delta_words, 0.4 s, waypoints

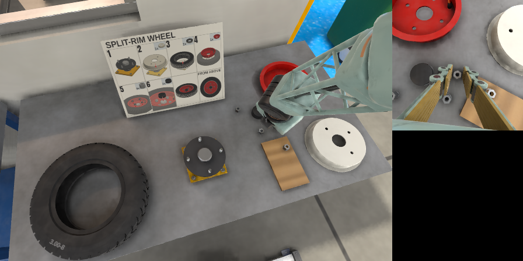R 332 743 377, 34 91 25, 59 -1 -80, 29. Base. Camera 1575, 1 91 42, 100 -1 0

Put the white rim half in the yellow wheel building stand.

R left 2 up 16 near 3 tipaway 0 open 5 B500500500
